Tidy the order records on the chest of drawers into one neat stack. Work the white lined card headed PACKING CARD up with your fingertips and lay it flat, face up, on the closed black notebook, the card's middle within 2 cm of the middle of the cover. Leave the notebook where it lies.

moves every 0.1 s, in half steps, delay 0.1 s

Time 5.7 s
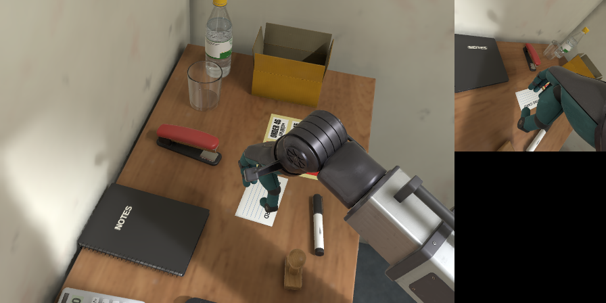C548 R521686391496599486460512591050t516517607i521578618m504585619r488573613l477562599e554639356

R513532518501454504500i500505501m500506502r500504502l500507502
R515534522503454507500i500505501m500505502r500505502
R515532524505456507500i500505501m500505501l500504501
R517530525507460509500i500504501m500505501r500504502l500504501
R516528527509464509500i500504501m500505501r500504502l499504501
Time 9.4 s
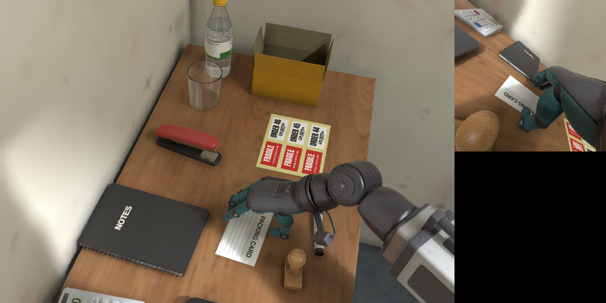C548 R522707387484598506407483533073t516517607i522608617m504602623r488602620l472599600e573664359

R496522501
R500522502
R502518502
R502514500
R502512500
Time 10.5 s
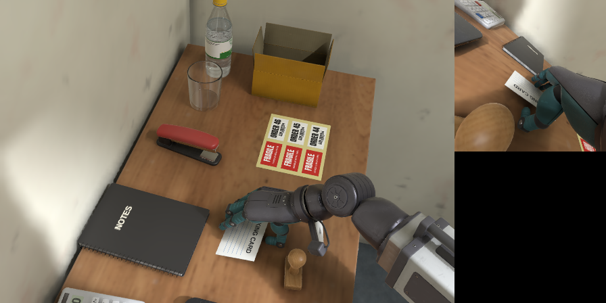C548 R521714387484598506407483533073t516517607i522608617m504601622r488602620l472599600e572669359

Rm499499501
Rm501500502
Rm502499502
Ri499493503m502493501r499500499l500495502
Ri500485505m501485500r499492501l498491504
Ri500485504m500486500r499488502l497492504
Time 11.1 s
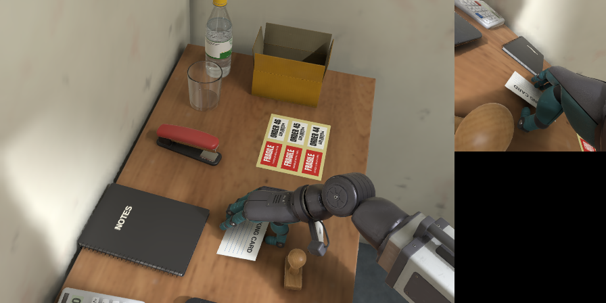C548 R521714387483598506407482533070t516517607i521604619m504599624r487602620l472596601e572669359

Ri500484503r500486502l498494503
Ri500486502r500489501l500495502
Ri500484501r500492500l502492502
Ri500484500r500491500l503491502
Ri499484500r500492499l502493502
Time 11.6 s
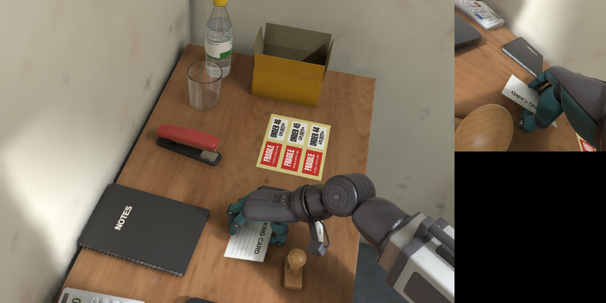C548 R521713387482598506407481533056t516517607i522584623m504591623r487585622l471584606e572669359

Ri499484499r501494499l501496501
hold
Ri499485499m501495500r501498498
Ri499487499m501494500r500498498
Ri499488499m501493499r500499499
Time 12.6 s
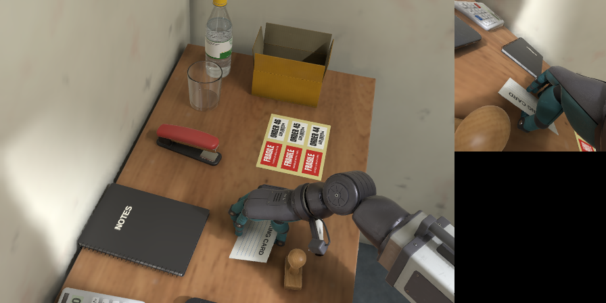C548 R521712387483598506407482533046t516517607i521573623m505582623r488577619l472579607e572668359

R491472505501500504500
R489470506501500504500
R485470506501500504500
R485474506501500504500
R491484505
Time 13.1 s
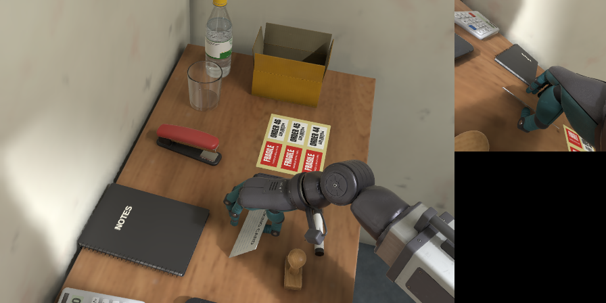C548 R517705388480598508408479532043t516517607i520571623m505578623r488577619l472579607e570664359

R497494504500500502500
hold
hold
Rt496505501i500496500m499496500r499495500
Rt498513500i501497500m498497501r498497501
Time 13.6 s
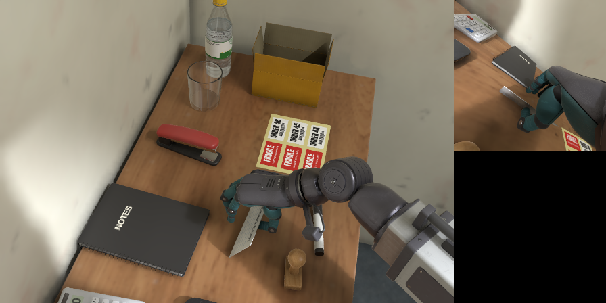C548 R516703389479597508408478532042t516517607i520570623m505578623r488577619l472579607e569662360

Rt498514500i501497500m499497501r498497501
Rt497515499i501497500m499497501r499497501
Rt497515497i500497500m500497501
Rt497511499i500497500m500497501r500497501
Rt498505503i500495499m500497501r500497501
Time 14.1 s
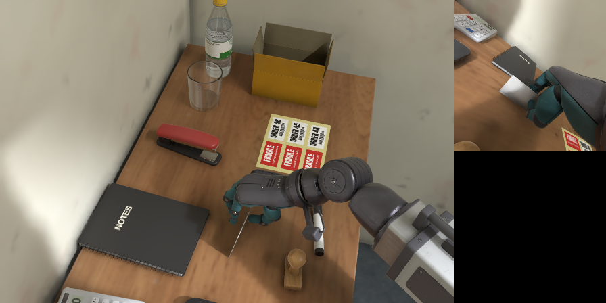C548 R516703389479597508408478532016t510538606i521565623m503573624r486571620l472579607e569663360

Rt499504504i500495499m500496500r501496500
Rt500504504i500496499m500495500r501494499
Rt500504504i500497500m500495500r501494499
Rt501504503i500497499m500495499r500495499
Rt501505502i500497499m501494499r500495499
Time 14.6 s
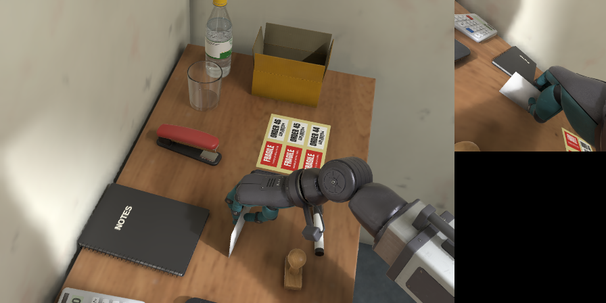C548 R516703389479597508408478532003t509545612i521559622m503566625r487564620l472579607e569663360

Rt502503503m501494499r501495499
R502496500t503503503i499497499m501495499
R500492502t503503503m500496499
R500488502500500502500t503503503r500496500
R500482502501500504500t502503502
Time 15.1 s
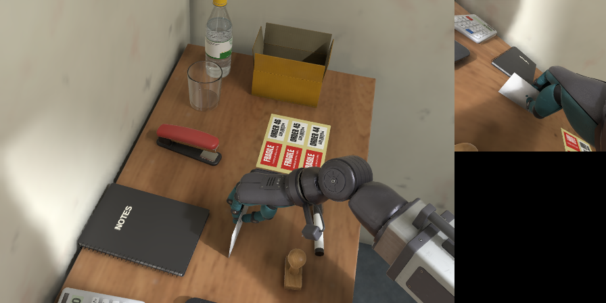C548 R516702389479597508408478532000t511546618i521559622m504559624r488560620l472579607e569662360

R502470500503500509500t503506500m500496499r500496500
R502458500504500513500t504513495m500495498r500496499
R502450502504500513500
R499448504504500513500
R499466504503500509500t504508494i501497499m500499499r500503500
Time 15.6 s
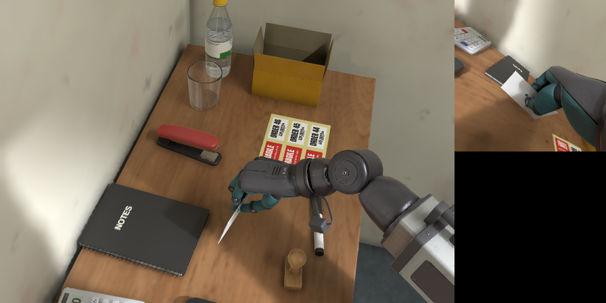C548 R515692389471595511410469532000t513546620i521561622m504558623r487556620l472579607e571657359

R502486502m501499499
Rt503508495i501497500r501503500
Rt502508496m501497498
R498500502t502508495m500495498
R480494501500498502500i499496499m500494498r499499500
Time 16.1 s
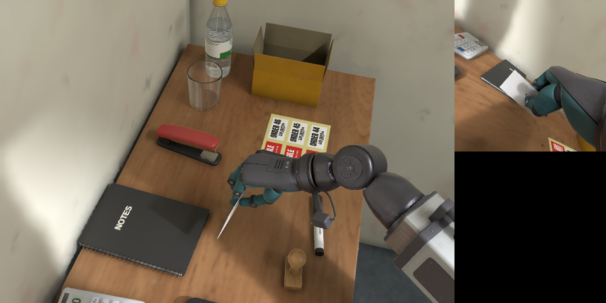C548 R515689389468594512411466531000t516547618i522562623m505559623r488559620l472579607e572655359

R455486501502494502500
R431484502502492502500
R415486503502490502500
R406492504502490502500
R404498504504490503500
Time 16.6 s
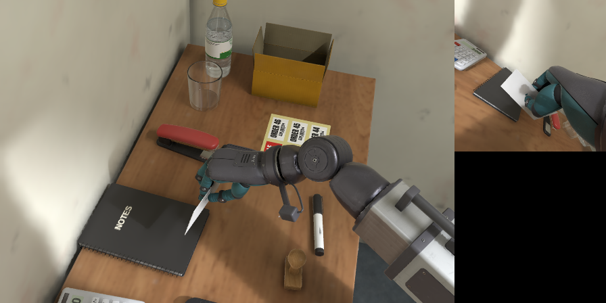C548 R498686390466594511410465525000t516547618i521561622m505558623r487558620l472579607e560653362

R407506502503490505500
R407514500501488504500
R413528503503488505500
R423540503503488505500
R447544502
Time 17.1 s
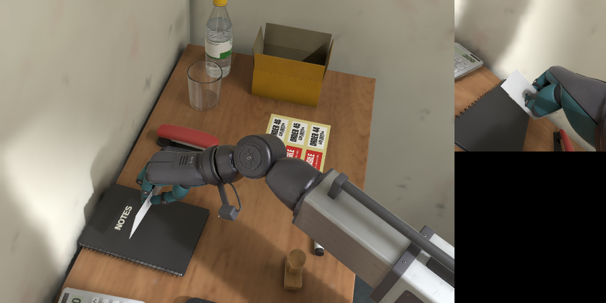C548 R473691390464593510408463515000t516547618i521561622m505558623r487558620l472579607e538656367

R473540502
R492528501
R500516500
R502506500
hold
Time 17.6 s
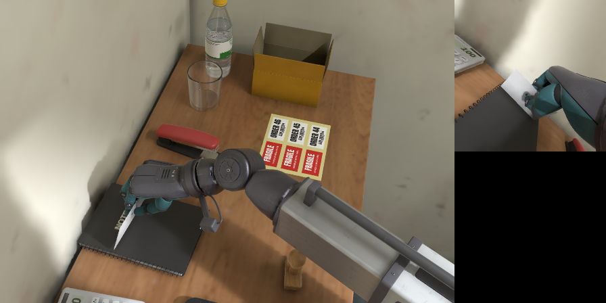C548 R467699390462592509409462513000t516547618i521561622m505558623r487558620l472579607e531664369

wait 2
Rt496483505i499503500m500504500r501503500
Rt496481506m501504500
Rt496480505i498503500r501503500
Rt499492502i500503500m500504500r501503500
R504500503500498500500t501504499i500503500r500503500
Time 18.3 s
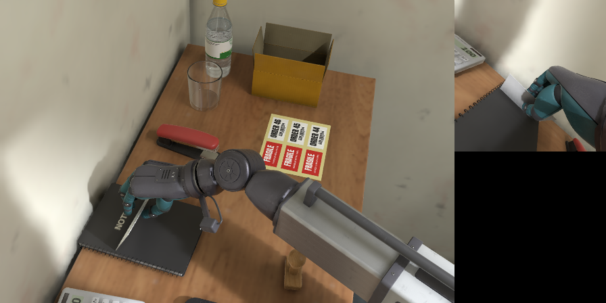C548 R467699390462592509409461513018t512530623i520564622m505561623r488561620l472579607e531664369

Rt502509499i501505501m499503500r500503500
Rt501509499i500506501m500503500r500503500
R502498500i500506500m500503499r500504500
Ri500503500m500504500r500504500
Ri500504500m500504500r500504500
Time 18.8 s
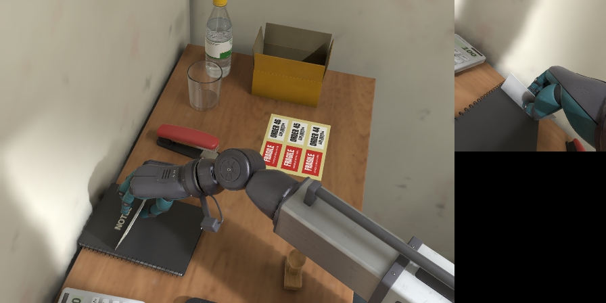C548 R468699390462592509408462512017t514537622i520571623m505566622r488566620l472579607e531664369

Ri500506500m500505501r500505500
Rm500505500r500505500
Ri500508500m499511500r499511500
R504500503m499511500r499511500
R510504503
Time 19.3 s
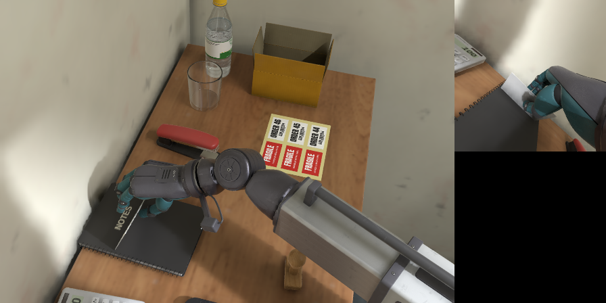C548 R468699390462592509408462512024t513537622i520579623m504574623r488575620l472579607e531664369

R522512501
R533520499
R535524497
R533522495
R531518497
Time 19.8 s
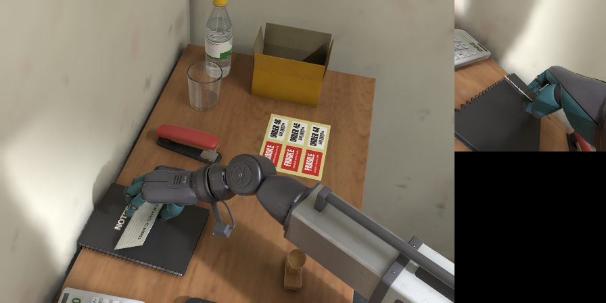C548 R473703390462592509409461512030t513537622i521583623m504582623r487583620l472579607e536668369

R531514499
R529506498
R529500496
R531488497
R533476497
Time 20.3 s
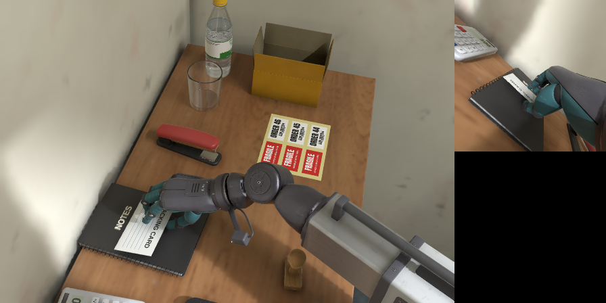C548 R481706389462592509409461512030t513537622i521583623m504582623r487583620l472579607e543670367

R533454497
R533432499
R533416497
R533414497
R522444499
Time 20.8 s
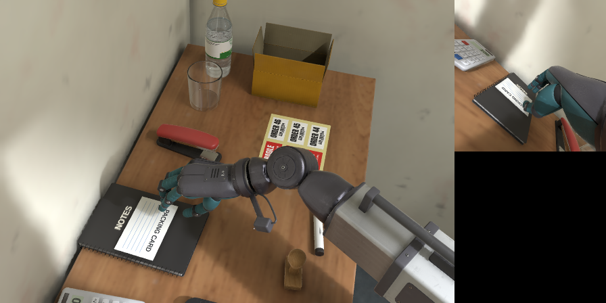C548 R489693387462592509408461512030t513537622i520583623m504582623r487583620l472579607e551659365

hold
R502498502
hold
hold
hold
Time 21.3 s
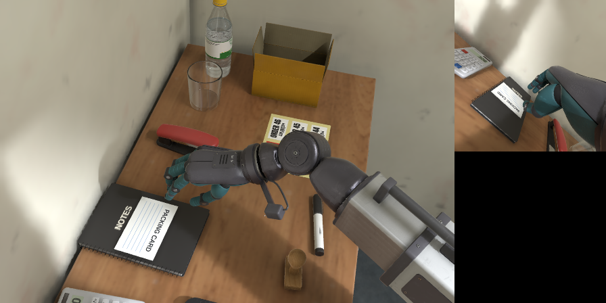C548 R491686387462592509408462512030t513537622i520583623m504582623r487583620l472579607e553653365

hold
hold
hold
hold
hold
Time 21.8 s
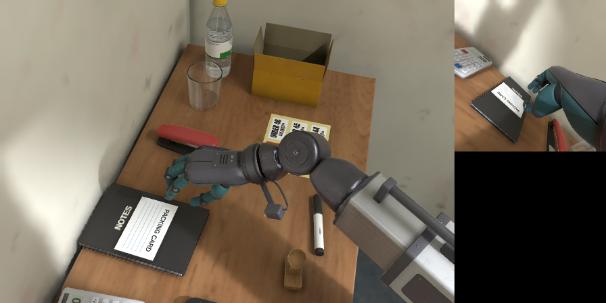C548 R491686387462592509408462512030t513537622i520583623m504582623r487583620l472579607e553653365

hold
hold
hold
hold
hold
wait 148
done
